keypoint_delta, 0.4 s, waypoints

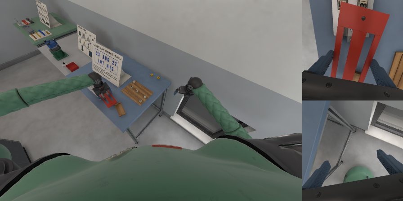R 256 691 482, -11 96 27, 99 13 -8, 110. L -388 721 494, 0 100 0, 77 0 64, 86. Base. Camera 798, 0 85 52, 100 0 0

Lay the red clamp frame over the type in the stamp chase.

R500500500500500500500500500 L421499561482500498520501502 B500500500
